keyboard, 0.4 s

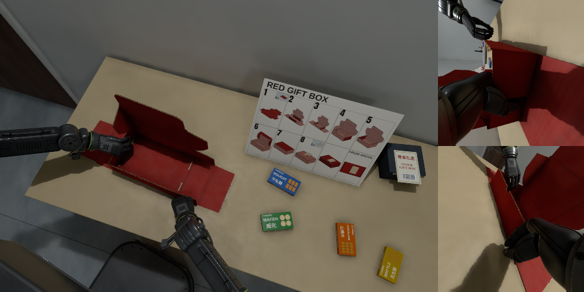R -125 984 187, -2 100 7, -36 -7 93, 3, tips 13 31 104, 18 47 105, 4 47 105, -11 48 102, -23 49 91. L -339 997 426, 31 79 53, -86 0 51, 0, tips 14 -32 104, 17 -44 105, 4 -43 105, -10 -43 102, -24 -41 92. Base. Camera 1027, 0 92 39, 100 0 0

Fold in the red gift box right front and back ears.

R> x1 L> f4 thumb -1 1 0 index 0 -1 0
